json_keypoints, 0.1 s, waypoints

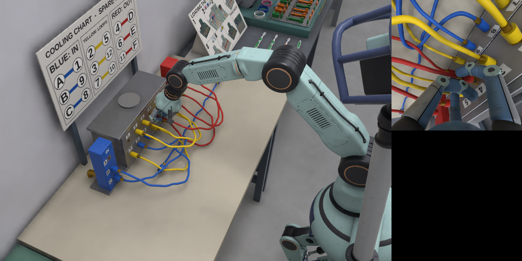R 658 -7 973, 36 0 -93, 93 1 36, 16, tips 0 28 102, 10 0 131, -10 1 131. Base. Camera 89 896 2014, 30 -63 -72, -91 -42 -1
{"arm": {"points": [615.1, -7.8, 1085.3, 641.2, -7.3, 966.8, 674.9, -7.0, 979.8], "thumb": [0.0, 28.2, 102.1], "index": [10.3, 0.4, 130.7], "middle": [-9.7, 0.5, 130.9]}, "base": [0.0, 0.0, 0.000]}

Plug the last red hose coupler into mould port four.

{"arm": {"points": [619.3, -8.0, 1085.5, 652.9, -7.4, 969.8, 672.8, -7.2, 977.5], "thumb": [0.0, 28.1, 101.9], "index": [-2.9, -0.4, 123.4], "middle": [3.9, -0.4, 123.3]}, "base": [0.1, -0.2, 0.000]}
